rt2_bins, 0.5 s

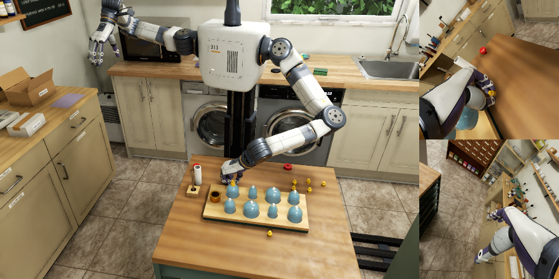R 378 -420 433, 0 0 -100, 100 0 0, 96, tips 15 -12 123, 21 106 124, 4 106 125, -13 107 122, -28 104 102. L 445 163 16, 0 0 -100, -1 100 0, 10, tips 15 -33 125, 24 -59 126, 7 -58 126, -10 -40 66, -22 -39 59. Base. Camera 1286 469 818, -75 -36 -55, -42 91 -2

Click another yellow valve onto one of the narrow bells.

0 128 128 128 128 128 128 0 128 128 128 128 128 128 128 128 128 128 128 128 128 128 128 130 133 171 128 128 145 255 129 118 124 127 133 126 127 130 125 128 128 125 129 128 126 128 128 128
